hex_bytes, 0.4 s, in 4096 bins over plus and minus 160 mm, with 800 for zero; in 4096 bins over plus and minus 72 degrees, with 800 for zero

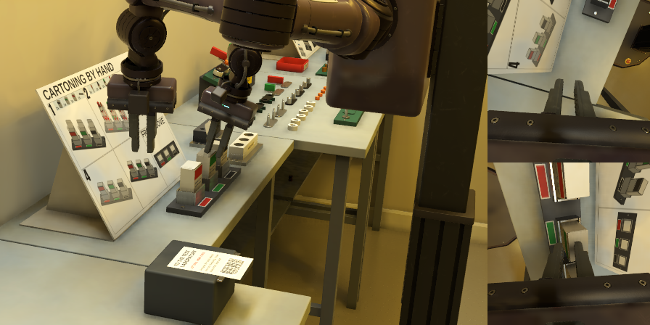R -32 515 1600, -25 97 8, -93 -26 26, 16. L -152 427 1333, 1 98 17, 100 0 -5, 15. Base. Camera 612, 2 32 95, 100 -6 0

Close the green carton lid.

7FE83280C800800800DC5800800800800800800DC0800800800
